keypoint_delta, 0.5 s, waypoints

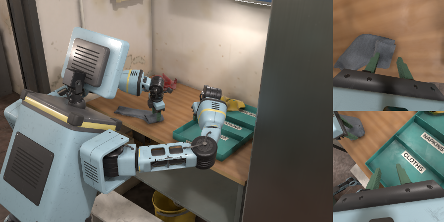R 160 831 1485, -16 83 54, 96 1 27, 43. L -54 918 1668, -3 96 29, 40 27 -87, 49. Base. Camera 969, 0 47 88, 100 0 0

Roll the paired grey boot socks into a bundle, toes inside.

R500500500 L498532508493497509500499495 B500500500
